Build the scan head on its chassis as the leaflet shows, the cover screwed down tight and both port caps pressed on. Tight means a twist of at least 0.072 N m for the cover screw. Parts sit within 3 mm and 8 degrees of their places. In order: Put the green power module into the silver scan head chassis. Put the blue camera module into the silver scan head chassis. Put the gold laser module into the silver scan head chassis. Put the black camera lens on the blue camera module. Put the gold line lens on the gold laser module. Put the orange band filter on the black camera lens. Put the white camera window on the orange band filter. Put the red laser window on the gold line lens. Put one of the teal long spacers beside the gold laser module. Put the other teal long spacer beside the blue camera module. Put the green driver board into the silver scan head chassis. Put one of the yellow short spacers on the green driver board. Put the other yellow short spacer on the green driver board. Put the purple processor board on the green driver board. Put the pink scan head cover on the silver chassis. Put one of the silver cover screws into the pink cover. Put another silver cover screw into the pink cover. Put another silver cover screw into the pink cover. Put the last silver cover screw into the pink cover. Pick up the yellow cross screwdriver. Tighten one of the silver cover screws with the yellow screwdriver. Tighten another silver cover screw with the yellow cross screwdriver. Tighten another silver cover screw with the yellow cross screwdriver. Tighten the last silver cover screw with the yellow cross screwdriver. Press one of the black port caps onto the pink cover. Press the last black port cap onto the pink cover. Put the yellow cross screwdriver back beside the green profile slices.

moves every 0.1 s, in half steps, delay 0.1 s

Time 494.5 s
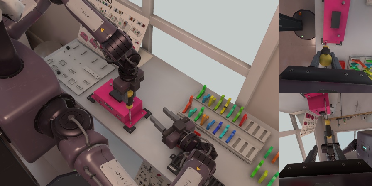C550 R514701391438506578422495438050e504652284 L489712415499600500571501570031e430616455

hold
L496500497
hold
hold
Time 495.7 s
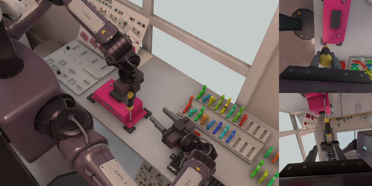C550 R514701391438506578422496438050e504652284 L489714415500600500571500570031e431618456

L496502497
L496502497500500500500
L497502499
L496504500
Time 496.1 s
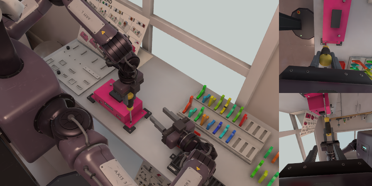C550 R514701391438506578422496438050e504652284 L489714415500600500571500571031e431618456

L496506500
L496504500
L497502499
hold
hold
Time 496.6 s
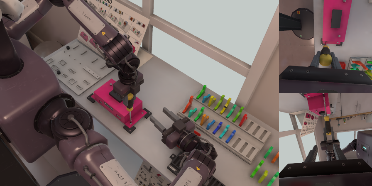C550 R514701391438506578422496438050e504652284 L489715415500600500571500571031e431619456

L496500500499548498500
L494500501500596500500e495472482
L494500501500612500500
L494500501502612499500
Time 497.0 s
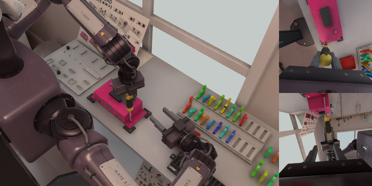C550 R514701391438506578422495438050e504652284 L488715415500600500595500531031e431616454

L495500503502612499500e496468471
L496500505500614500500
L497500504502614499500
L498500501502612499500e498472462
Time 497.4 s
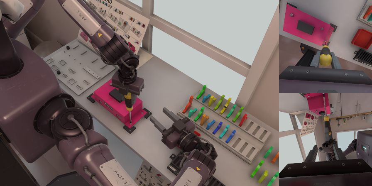C550 R514701391438506578422496438050e504652284 L488715416500600499586499449031e429609450

L499500503502612499500
L499500503502614499500e502492483
L499500503502614499500e506506499
L501500502502612499500e504506500
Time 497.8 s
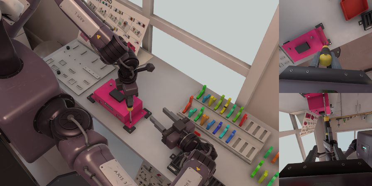C550 R514701391438506578422496438050e505652284 L488715416500600500517500401031e428604444

L501500502499612498500e504504498
L501500502499612498500e504504500
L500500500501612497500e506506499
L501500497501614497500e506504494
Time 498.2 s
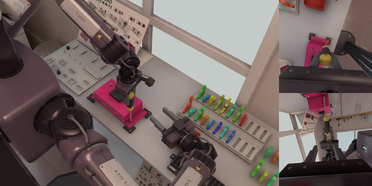C550 R514701391438506578422496438050e505652284 L489715416500600500437500423031e428604444

L501500497501614497500e506504494
L501500497499612498500e506506499
L499502498499612498500e505508502
L498500496499606498500e503502496
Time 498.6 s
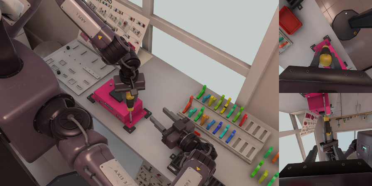C550 R514701391438506578422496438050e505652284 L489715416500600500400500498031e429604443

L497492499499560498500
L496484500499504498500
L496486502499448498500
L495494503500408500500
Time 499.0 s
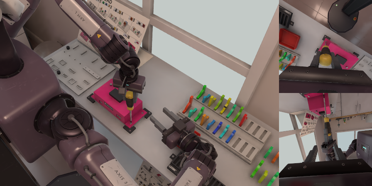C550 R515701391438506578422495438050e504652284 L489714416501600500403501526031e428603443

L495498503500392500500
L494498501500388500500
L496498500500388500500
L495500498500388500500
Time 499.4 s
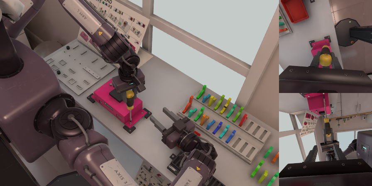C550 R515701391438506578422495438050e504652284 L489713416500600500415500447031e429609450

L495500498499388498500
L495498498499388498500
L495498498500388500500e507524512
L495498498500388500500e507518505
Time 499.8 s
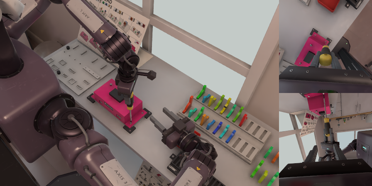C550 R514701391438506578422496438050e504652284 L489714416501600500484500401031e430616456

L495500498500388500500
L496500497500388500500e506524508
L496500497500388500500e504510500
L498498496499388498500e504500495
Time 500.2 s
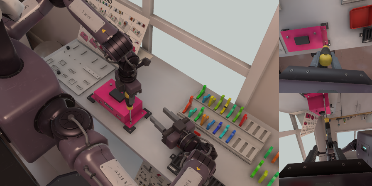C550 R514701391438506578422495438050e504652284 L488714416500600500564500423031e431621458

L496498497499388498500e504502498
L496498497500386500500e503500494
L498498496498386501500e505502493
L499498498500388500500e505500493
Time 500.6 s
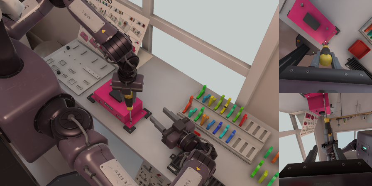C550 R514701391438506578422495438050e504652284 L488714415500600500600500499031e431621458

L500500500500388500500e504500495
L498500501499388498500e504504498
L498498501499388498500e503500496
L498498501500394500500e504502495
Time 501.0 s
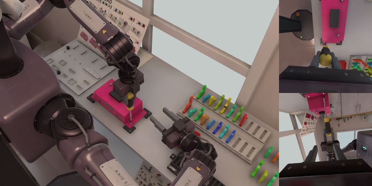C550 R515701391438506578422495438050e504652284 L489714415501600500567499574031e432621458

L497498499500434500500
hold
hold
L496498500500500500500
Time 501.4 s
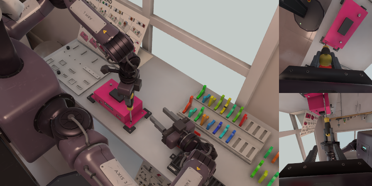C550 R515701391438506578422495438050e504652284 L489714415500600501533499594031e432622458

L496500500
L496506502498500501500
L496510502498508501500
L496506500500548500500
L493502499500590500500e498476483
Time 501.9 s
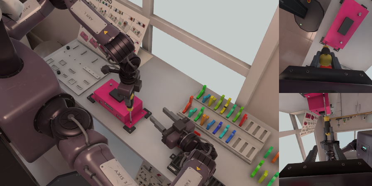C550 R514701391438506578422495438050e504652284 L489715415500600500539500592031e432622458

L493502499500610500500
L491502500500614500500
L492502502500614500500e496466475
L494502501500614500500e496464471
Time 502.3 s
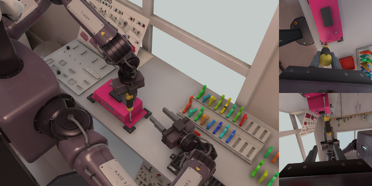C550 R514701391438506578422496438050e504652284 L488715415500600499594500534031e431617455

L495502503502614499500
L496502502502614499500
L496502502502614499500e499472464
L496502502502614499500
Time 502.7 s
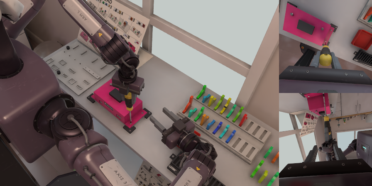C550 R514701391438506578422496438050e504652284 L488715416500600499587500450031e429609450

L496502502502614499500
L499502503502614499500e504494482
L499502503502614499500e505502493
L501502502500612500500e506504494
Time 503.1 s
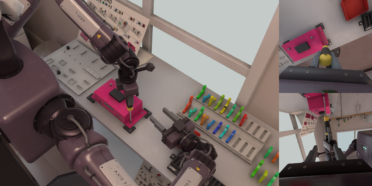C550 R514701391438506578422496438050e504652284 L489715416500600500518500402031e428604445

L500502500499614498500e506506499
L499502498501614497500e506506499
L499502498501614497500e507508501
L499502498499614498500e505504497
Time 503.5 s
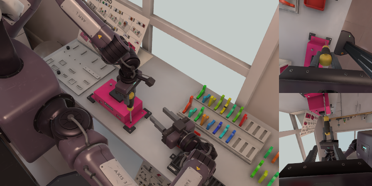C550 R514701391438506578422496438050e505652284 L489715416500600500437500422031e428604444

L499502498499614498500e504504495
L500502496499614498500e505506497
L498502496500614500500e507508501
L498500496499604498500
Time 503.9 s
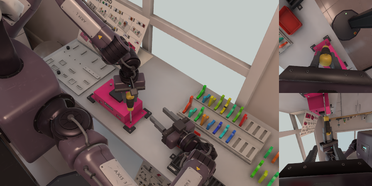C550 R514701391438506578422495438050e505652284 L489715416500600500400500498031e428604444

L497492499499558498500
L496486500500506500500
L496486500500448500500
L495494503500406500500
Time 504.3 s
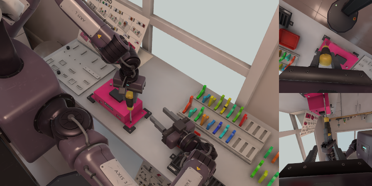C550 R514701391438506578422496438050e505652284 L489714416500600500403500526031e428603443

L495498503500392500500
L496498502500388500500
L496498500500388500500
L495500498500388500500
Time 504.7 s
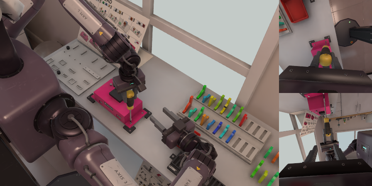C550 R514701391438506578422495438050e504652284 L489714417500600500415500447031e429609450

L495500498500388500500
L495498498500388500500
L495498498500388500500e508528514
L495500498500388500500
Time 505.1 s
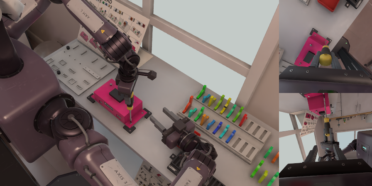C550 R514701391438506578422496438050e504652284 L489714416500600499485499401031e430616456

L495500498501388502500e507526510
L496498497501388502500e507520505
L496498497500388500500e506510499
L496498497500388500500e503500496
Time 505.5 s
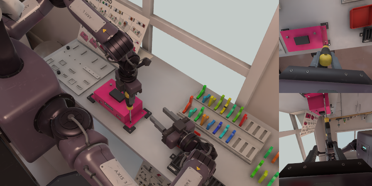C550 R514701391438506578422495438050e504652284 L488714416500600499564500423031e431621459

L497500499500388500500e504502495
L498500496500388500500e505500493
L498500496500386500500e506504494
L497498499500386500500e505500493
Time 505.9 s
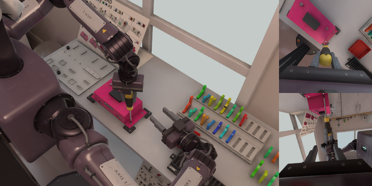C550 R514701391438506578422496438050e504652284 L489714415500600500600500498031e431621458

L497498499500388500500e503500494
L497498499500388500500e504504495
L500498500498388501500e505500493
L500498500498394501500e504502495
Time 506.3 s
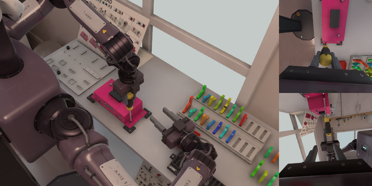C550 R514701391438506578422495438050e504652284 L489714415500600500567500575031e431622458

L498498501500434500500
L496498500500478500500
hold
L496500500500500500500
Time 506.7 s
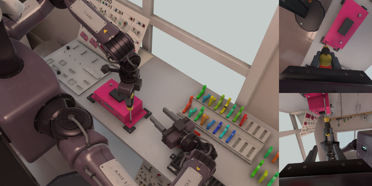C550 R515701391438506578422495438050e504652284 L489714415500600499532501595031e432622458

hold
L497504499502500499500
L497510499502508499500
L495508498502548499500
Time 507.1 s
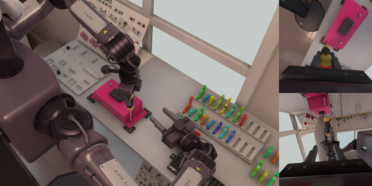C550 R514701391438506578422496438050e504652284 L489715415500600500533500594031e432622458

L493502499500592500500
L494502501500610500500e496468480
L492502502500614500500
L492502502502616499500
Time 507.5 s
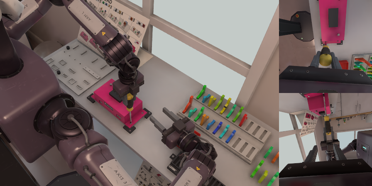C550 R514701391438506578422495438050e504652284 L489716415500600500584500554031e431618456

L494502501503616501500e498468471
L495502503503614501500
L496502505503614501500
L496502505503614501500e496470463
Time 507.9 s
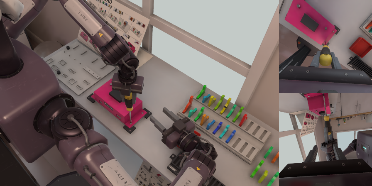C550 R514701391438506578422496438050e505652284 L488716416500600500595500470031e430611451

L497502504502614499500
L497502504502614499500
L499502503502614499500e505490479
L499502503502614499500e506500490
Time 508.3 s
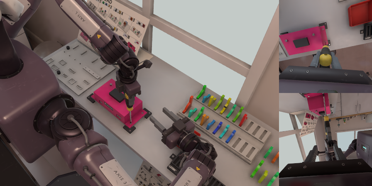C550 R514701391438506578422496438050e504652284 L488716416500600499539499408031e428605445

L499502503502614499500e506504494
L499502503502614499500e505506497
L500502500502614499500e508508498
L500502500502614499500e508508498
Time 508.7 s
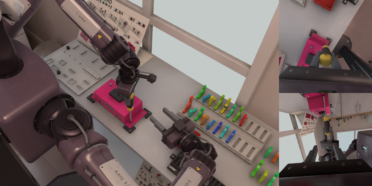C550 R514701391438506578422495438050e505652284 L489716416500600500455500411031e428605444

L500502500500614500500e507506496
L500502500500614500500e504504495
L499502498500614500500e504504495
L498502496499614498500e505504497
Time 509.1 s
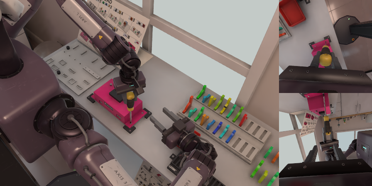C550 R514701391438506578422496438050e505652284 L489716416499600500403499476031e429605444

L496502497499606498500e504498491
L497494499500562500500
L496486500500506500500
L495486503500448500500
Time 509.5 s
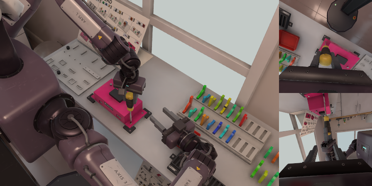C550 R514701391438506578422495438050e505652284 L489715416500600500406500533031e428604443

L495492503500408500500
L495498503500392500500
L496500500502388499500
L496500500502388499500
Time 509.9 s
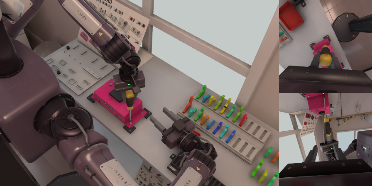C550 R514701391438506578422496438050e504652284 L489714417500600500406500466031e429607448

L495498498499388498500
L495498498499388498500
L493498499500388500500
L495500498500388500500e507524510
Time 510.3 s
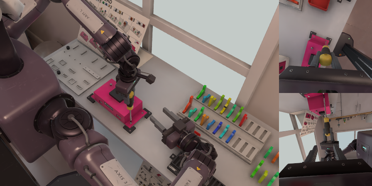C550 R514701391438506578422496438050e504652284 L489714416500600500464500407031e430615455

L495500498500388500500
L495498496500388500500
L496498497500388500500e508516502
L495500498500386500500e505506497
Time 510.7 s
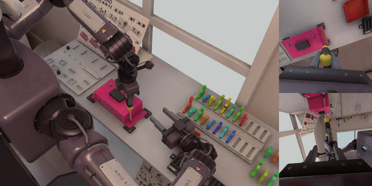C550 R514701391438506578422496438050e504652284 L488714416500600500546500411031e431621458

L496500497502388499500e503498494
L498498496500388500500e505502493
L498498496500388500500e505500493
L499500498500388500500e504502495
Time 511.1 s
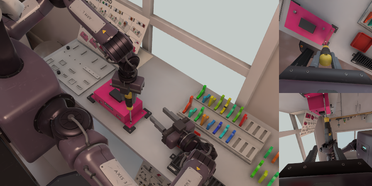C550 R514701391438506578422496438050e504652284 L488714415500600500597500477031e431621458

L497498499500388500500e504502495
L497498499500386500500e503500494
L499498498500386500500e505506497
L500498500500388500500e504504498
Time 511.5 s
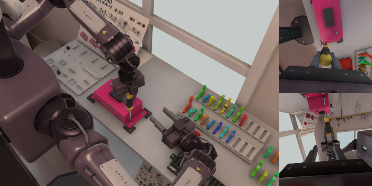C550 R514701391438506578422495438050e504652284 L489714415500600500581500559031e432621457

L498498501500396500500e504504498
L496500502500434500500
hold
hold
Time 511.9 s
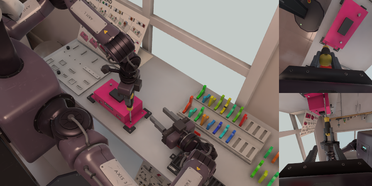C550 R514701391438506578422496438050e504652284 L489714415499600500533500595031e432622458

L497498499
L497498499502500499500
L497504499
L496508497499508498500
L495506498499548498500
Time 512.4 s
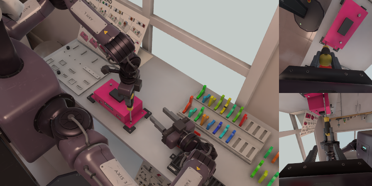C550 R514701391438506578422496438050e504652284 L489715415500600501533499595031e432623458

L493502499499590498500e497474486
L494502501500610500500
L494500501502614499500
L494500501502614499500
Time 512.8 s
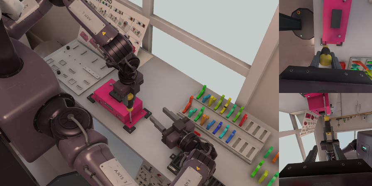C550 R514701391438506578422496438050e505652284 L489716415500600500578500562031e431618456

L495500503502614499500e496466471
L496500502502614499500
L496500502502614499500
L497500504502614499500
